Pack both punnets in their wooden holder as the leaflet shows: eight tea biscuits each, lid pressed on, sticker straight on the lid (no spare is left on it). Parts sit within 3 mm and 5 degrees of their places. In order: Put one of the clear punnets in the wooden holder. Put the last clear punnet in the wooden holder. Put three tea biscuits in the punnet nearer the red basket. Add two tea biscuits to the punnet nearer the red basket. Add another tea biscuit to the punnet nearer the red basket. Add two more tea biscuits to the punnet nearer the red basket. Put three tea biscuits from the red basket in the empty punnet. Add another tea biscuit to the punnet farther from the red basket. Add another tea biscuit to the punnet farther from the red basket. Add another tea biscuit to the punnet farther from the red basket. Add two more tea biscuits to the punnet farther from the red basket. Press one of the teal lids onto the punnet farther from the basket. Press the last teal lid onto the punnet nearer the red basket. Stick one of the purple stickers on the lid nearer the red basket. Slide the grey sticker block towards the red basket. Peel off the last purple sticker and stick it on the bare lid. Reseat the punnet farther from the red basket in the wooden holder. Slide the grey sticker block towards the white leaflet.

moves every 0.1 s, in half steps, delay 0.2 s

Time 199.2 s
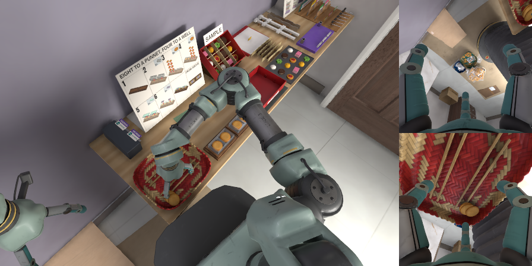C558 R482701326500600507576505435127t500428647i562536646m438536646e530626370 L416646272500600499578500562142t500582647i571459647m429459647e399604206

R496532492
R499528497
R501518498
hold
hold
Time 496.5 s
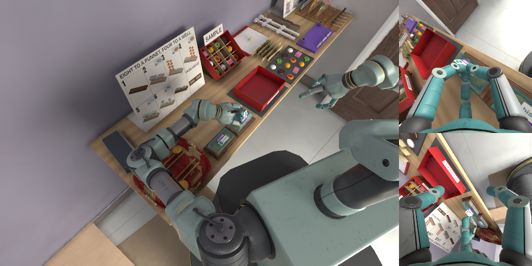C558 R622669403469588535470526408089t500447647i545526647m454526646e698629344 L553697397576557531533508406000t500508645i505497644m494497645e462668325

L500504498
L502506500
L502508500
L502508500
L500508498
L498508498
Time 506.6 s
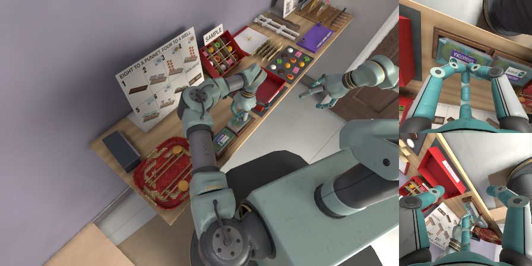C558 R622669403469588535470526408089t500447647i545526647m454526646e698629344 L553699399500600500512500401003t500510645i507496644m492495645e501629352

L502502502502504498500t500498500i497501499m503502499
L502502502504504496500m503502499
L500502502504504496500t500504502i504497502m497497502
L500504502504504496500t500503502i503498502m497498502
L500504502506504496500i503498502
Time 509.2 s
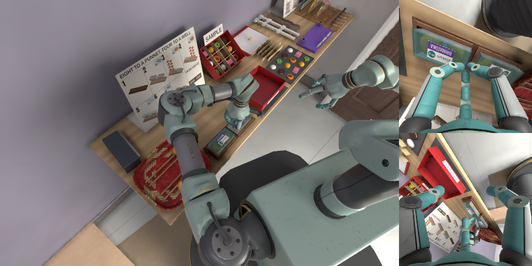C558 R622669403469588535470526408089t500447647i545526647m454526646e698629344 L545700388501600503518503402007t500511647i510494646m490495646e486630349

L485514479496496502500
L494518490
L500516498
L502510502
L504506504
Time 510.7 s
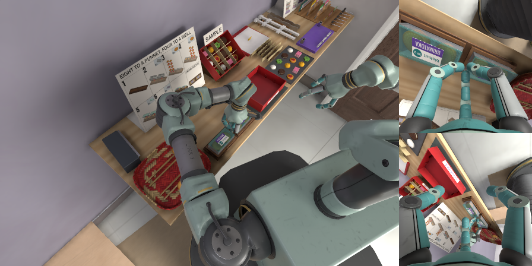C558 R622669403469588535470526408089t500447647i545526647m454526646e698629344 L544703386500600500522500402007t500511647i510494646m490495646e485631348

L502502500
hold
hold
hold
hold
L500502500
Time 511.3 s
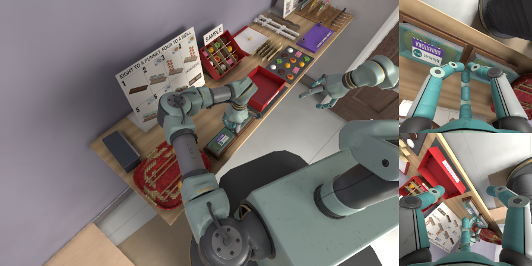C558 R622669403469588535470526408089t500447647i545526647m454526646e698629344 L544703386500600500522500402006t500511647i510494646m490495646e486631348

L502502500i501500501
L502502502
L504502500
L502502500i501499501
L502502500
L502500502
Li500500499
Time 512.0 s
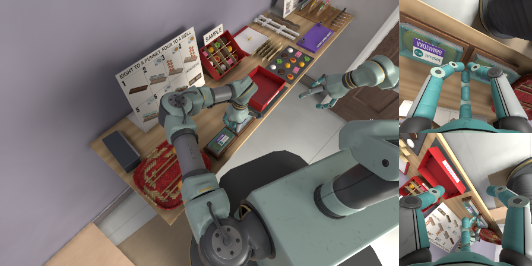C558 R622669403469588535470526408089t500447647i545526647m454526646e698629344 L545703387500600500522500402007t500512647i510495647m490495646e487631349

hold
hold
hold
L502498500
L504496502
L508496508
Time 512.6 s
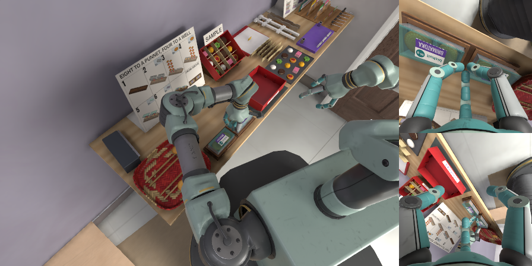C558 R622669403469588535470526408089t500447647i545526647m454526646e698629344 L545703387500600500522500402007t500512647i510494646m490495646e487631349

L513496517
L519498525
L522500533
L526502537
L526504537
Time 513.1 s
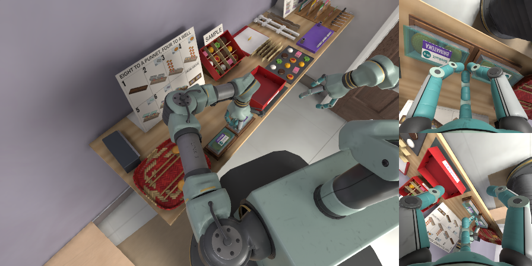C558 R622669403469588535470526408089t500447647i545526647m454526646e698629344 L547702390500600500522500402007t500512647i510494646m490495646e490631350

L525506531
L519508523
L511510513
L506512506
L502516500
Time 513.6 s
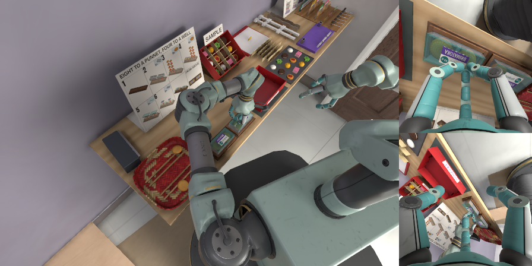C558 R622669403469588535470526408089t500447647i545526647m454526646e698629344 L552703397499600499522500402007t500512647i510494646m490495646e499631352

L500516498
hold
hold
L498510498
L500504498
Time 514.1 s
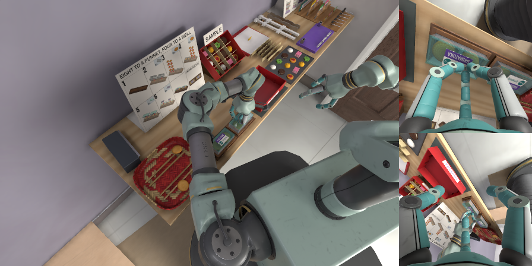C558 R622668403469588535470526408089t500447647i545526647m454526646e698629344 L553704398500600500522500402006t500511646i510494646m490494646e501632352

L500498500i500500501
L504492502
L512492507t500501500e520502503
L520494509
L520502509
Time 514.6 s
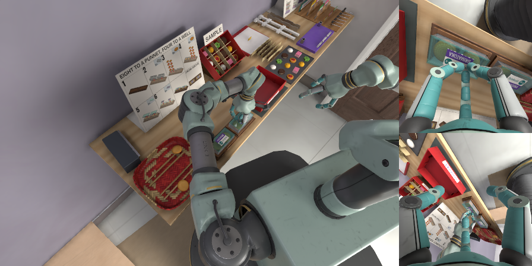C558 R622669404469588535470526408089t500447647i545526647m454526646e698629344 L554703399500600500522500402007t500511647i510494647m490495646e502632352

L514512507
L506516504t500499500
L502518500
hold
Li501499500
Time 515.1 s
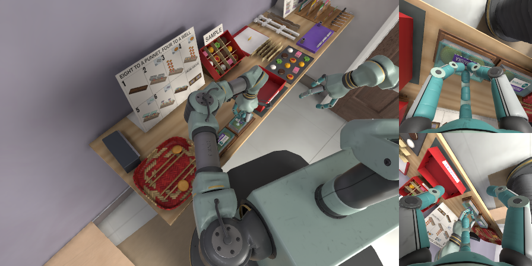C558 R622669403469588535470526408089t500447647i545526647m454526646e698628344 L556704401500600500522500402006t500511646i509495646m490495646e506633353

L498510498
L498504498i502499500
L500498500m500499501
L502492500
L508492506i500500501
L512494511
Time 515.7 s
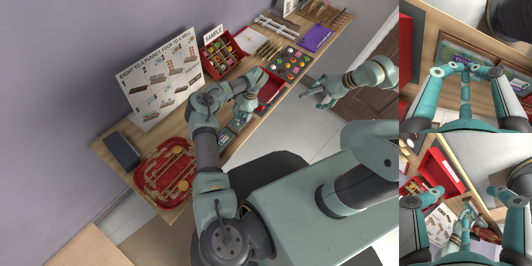C558 R622669403469588535470526408089t500447647i545526647m454526646e698628344 L556704401500600500522500402007t500511646i510494646m490495646e506633353

L512502511i499501500
L510512508m500501499
L506518504
L500518502
L498516498
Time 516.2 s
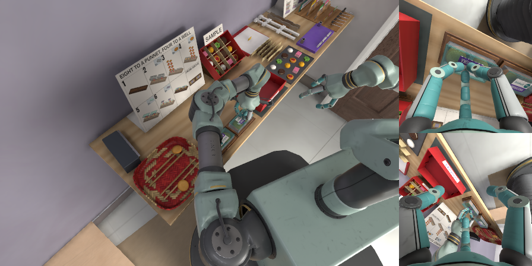C558 R622669403469588535470526408089t500447647i545526647m454526646e698628344 L558704403500600500522500402007t500511647i510494647m490494647e509633353

Lm500499501
L498510498t500501501i501499501
L498504498
L498498498
L496490496
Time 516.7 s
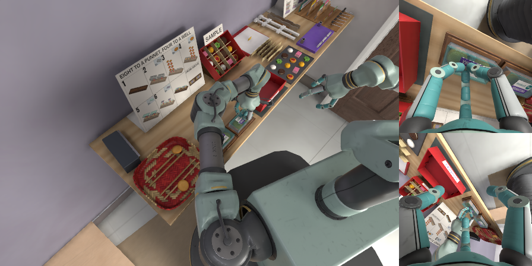C558 R622669403469588535470526408089t500447647i545526647m454526646e698628344 L559704403500600500522500402006t500511646i509495646m490495646e510634353

L494482494i501499501
L492476490i501500500
L494480490
Li500500499
hold
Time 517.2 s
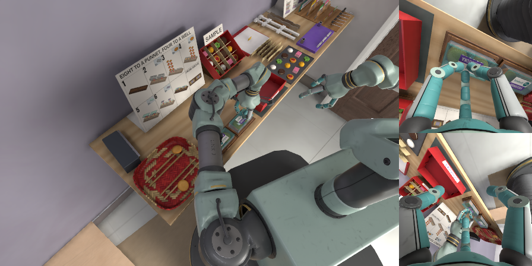C558 R622669403469588535470526408089t500447647i545526647m454526646e698628344 L558701403500600500522500402007t500512647i510494647m490494647e508631353

hold
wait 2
L498500496500496500500
L498500496500492500500t500502500i502499501m497499500
L496500494500486500500
L494502494502480500500t500503499i503498500
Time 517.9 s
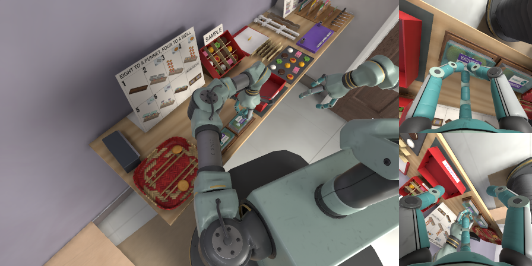C558 R622669403469588535470526408089t500447647i545526647m454526646e698628344 L558700402500600500523500403007t500512647i510494646m490494647e508631353

L494502492502470500500t500505500i504497500m496498500
L492502490500462500500t500503500i503498500m498498500
L493502488500456500500t500507500i507496500m493496500
L491502488500454500500t500503500i503499500m497498500
L491502488500452500500t500509500i508496500m492495500
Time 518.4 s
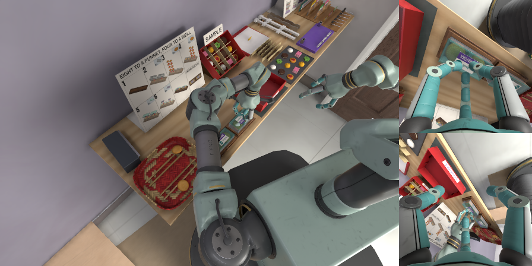C558 R622669403469588535470526408089t500447647i545526647m454526646e698628344 L557700402499600500537500407017t500517647i514492647m486492647e507631353

L491502488500450500500t500503500i503498500m497498500
L491502486500450500500t500510500i509495500m491495500e488514497
L491502488500450500500t500503500i503498500m497499500
L491502488500450500500t500510500i509495500m491495500
L491500488500450500500t500502500i503498500m497498500
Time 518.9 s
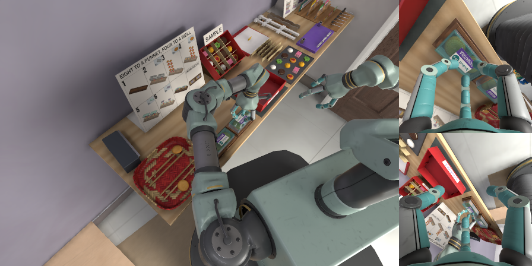C558 R622669403469588535470526408089t500447647i545526647m454526646e698628344 L556701400499600500565500424034t500525647i521488647m479488647e504632353

L491502486500450500500t500510500i509495500m491495500
L491502488500450500500t500502500i503499500m497498500
L493502488500450500500t500510500i509495500m491495500
L492502490500452500500t500502500i502499500m497499500
L494502492500456500500t500510500i509495500m491495500
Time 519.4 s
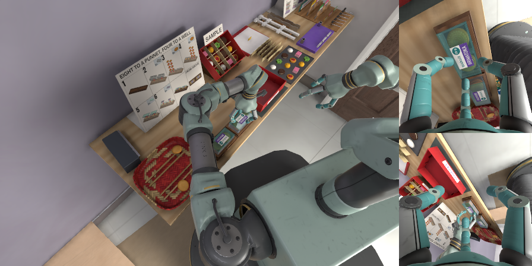C558 R622669403469588535470526408089t500447647i545526647m454526646e698628344 L554701398500600499587500450055t500536647i531482647m470482647e500634352

L494502492500462500500t500502500i502498500m498499500
L494508492500474500500t500507500i506496500m494496500
L494512492500484500500
L496516494
L498516496
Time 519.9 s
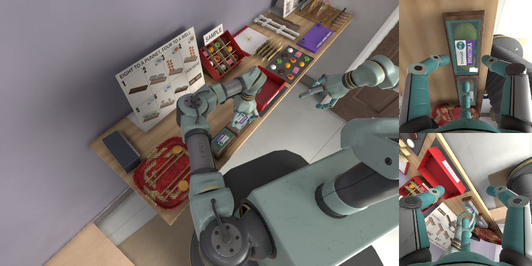C558 R622669403469588535470526408089t500447647i545526647m454526646e698628344 L553701396500600499597500477070t500543647i537478647m463479647e499636352

hold
hold
hold
hold
L500504498
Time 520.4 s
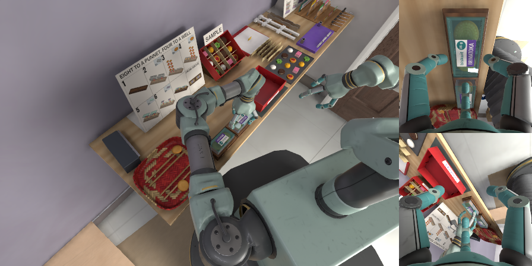C558 R622669403469588535470526408089t500447647i545526647m454526646e698628344 L552704396500600499598500480077t500547647i540477647m460477647e498637351

L500508498
L502512498
L502518498
L502522498
L500524496
L500520496
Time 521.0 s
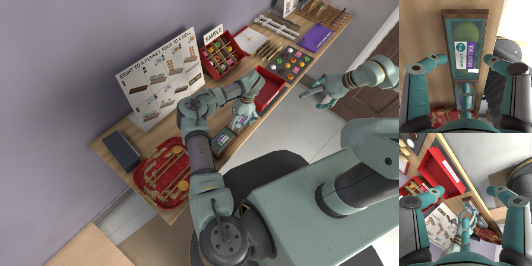C558 R622669403469588535470526408089t500447647i545526647m454526646e698628344 L553706396500600499598500480077t500547647i540477647m460477647e499639351

L498514496
hold
L498504498
hold
Lt500497499i497502499m503502499
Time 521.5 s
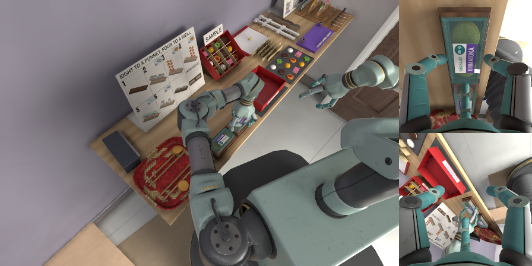C558 R622669403469588535470526408089t500447647i545526647m454526646e698628344 L553708396500600499598500480077t500547647i540477647m460477647e499641351

Lt500494499i493504499m507504499
Lt500498500i498501500m502501500
hold
Lt500499500i498501500m502501500
Lt500494499i493504499m507504499
Lt500497500i499501500m502501500
Lt500497500i496502500m504502500
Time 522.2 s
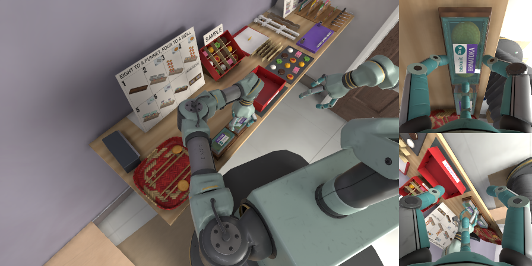C558 R622669403469588535470526408089t500447647i545526647m454526646e698628344 L553709396500600499598500480070t500544647i537479646m463478647e499641351

Lt500494499i492505498m507504498
Lt500491498i488507497m511507497
Lm510506497
Li490506498
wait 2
L500496498
L500492498
L500486498
L498482498
